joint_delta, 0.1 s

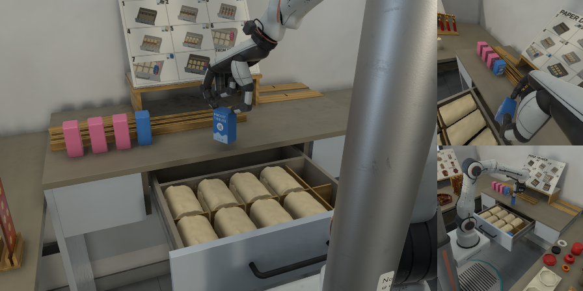R joints 12 7 103 19 65 -72, 597 27 241, -15 16 -98, 87 49 -6, 27, tips 23 34 156, 23 100 158, 9 64 89, -14 61 80, -31 59 72. Torso joints 390. Base. Camera -231 335 583, 85 -30 -44, -34 -94 -1

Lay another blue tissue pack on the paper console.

R446514487503396663484t501504499i500496499m500500500r500500500l500500500 B500500500
